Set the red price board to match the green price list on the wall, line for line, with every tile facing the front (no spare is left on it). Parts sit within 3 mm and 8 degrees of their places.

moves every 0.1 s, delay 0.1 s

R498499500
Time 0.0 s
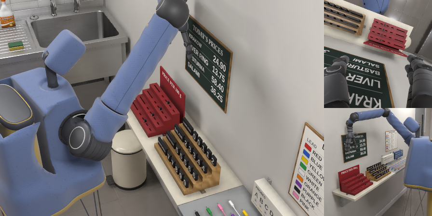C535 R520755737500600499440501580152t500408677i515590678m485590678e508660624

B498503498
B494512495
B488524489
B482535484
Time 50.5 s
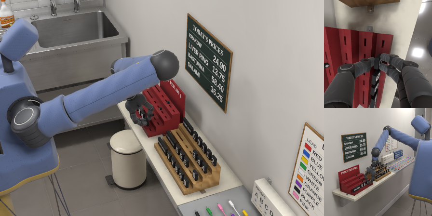C535 R480847714537591518418541460010t500483677i515516677m485515677e501713623

Rt500496500i500503500m500503500
Rt500494500i500503500m500503500
hold
Rt500493502
R500498501t500492502i500499500
R499493501t500491503
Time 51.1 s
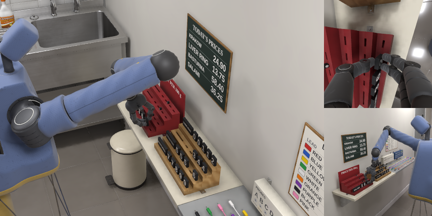C535 R480847714538591518418542460014t500482675i515520677m485519677e501713623

R499485500t500490503
R499473499t500495501m500501500
R500464495t500501499i500501500m500502500e494477482
R507463483500501500500t500503499i500502501
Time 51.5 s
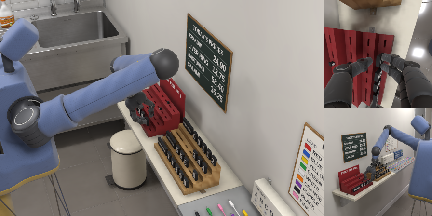C535 R480839714538591518418542461023t500474677i515519677m485519677e500706619

R515467471m500502501
R521477461i500502501
R524486457500501500500t500501500e504499440
R526491456e502502440
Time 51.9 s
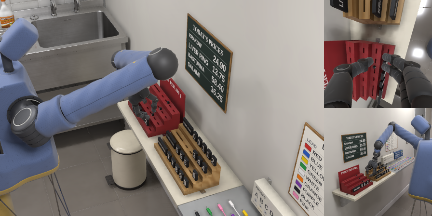C535 R488828700538591518418542461022t500476677i515521678m485522678e500702596

R526492456499501500500e501506440
R525493455499502500500e500509438
R525493456e497511438
R526493456e494513438
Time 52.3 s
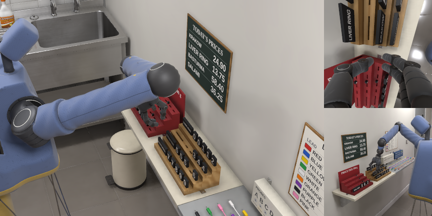C535 R499825682538591517417542463022t500477677i515521678m485522678e500704570

R526494455500501500500e491513438
R526494455e489515439
R525496456499501499500
R525502459499501499500
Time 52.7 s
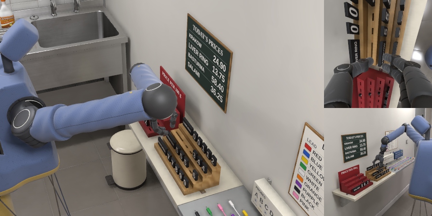C535 R511823662538591517416541464022t500477677i515521678m485522678e495710545

R522510465
R515516477
R507516491e500513488
R501510499
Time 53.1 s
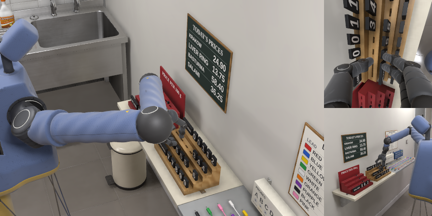C535 R520828650538591516416541464022t500477677i515521678m485522678e494718533

hold
hold
hold
R499505500500501500500
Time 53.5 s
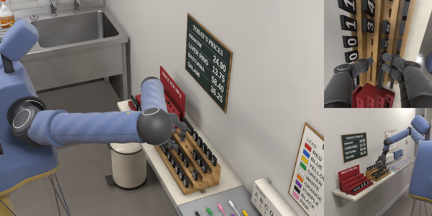C535 R520830650539591516416542464022t500477677i515521678m485522678e494718533

R499511500
R499515501
R499516501
R498515500
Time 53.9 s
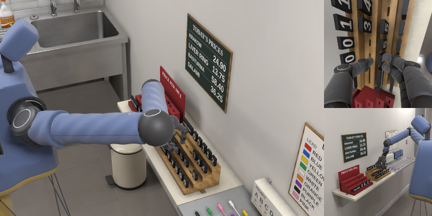C535 R520835650538591516416541465022t500477677i515521678m485522678e496721535

R498511500
R498505500
hold
hold
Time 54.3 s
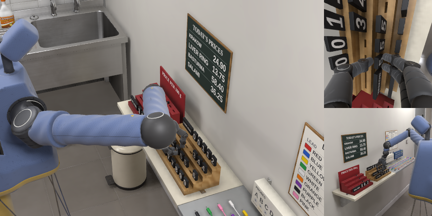C535 R520840649538591516416542465022t500477677i515521678m485522678e497723535

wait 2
Rt500505500i500495500m500494500
hold
Rt500505500i500495500m500494500
Rt500505500i500495500m500494500
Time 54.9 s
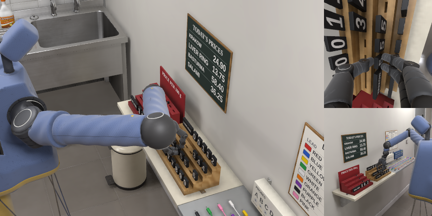C535 R520839649539591516416542465014t500480677i515518678m485517679e496723535

Rt500501500i500498500m500499500
R499499501t500506497i500496498m500495497
Rt500512495i500492497m500491496
Rt500516493i500489495m500488495
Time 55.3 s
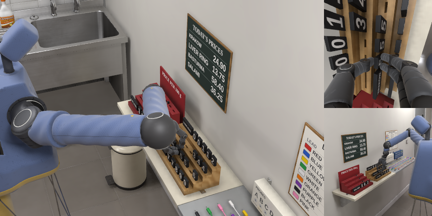C535 R520839649539591516416542465012t500481677i515516678m485516678e497723535

R498496500i500490496
R498490500
R499482501t500513495i500489496m500487495e495492494
R498475501t500512495e493488494
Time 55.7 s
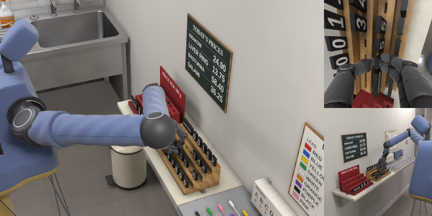C535 R519837649538591516416541465009t500484676i515516678m485516678e495721534

R495468504e493485497
R490461511499500501500e494480504
R484464523499500503500e498474521
R477477536498500505500
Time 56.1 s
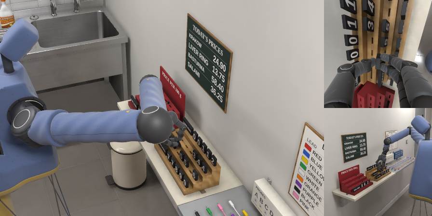C535 R517824652537591516416541465007t500485675i515515678m485514678e493712538

R473490545497500507500
R473500547496500508500
R473504547496500509500e512491557
R472504547497500509500e509492556
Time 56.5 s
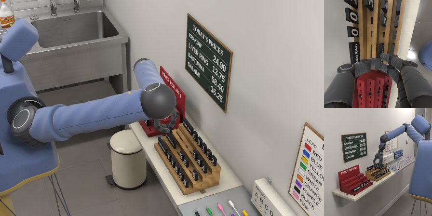C535 R506821670528595511412530463007t500485675i515515678m485514678e498704563

R471504546497500509500e508496554
R471504546497500509500e507501553
R473507546497500509500e506505552
R474513545497500508500e507510550
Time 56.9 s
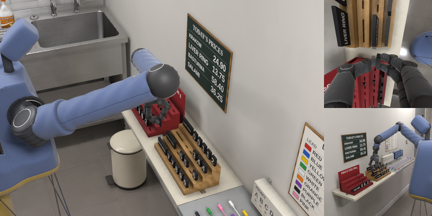C535 R494823690516599506409517462007t500485675i515515678m485514678e501703587

R478520538498500506500e507515544
R484528527499500504500e508520533
R491529514e508521519
R496523505e507518508
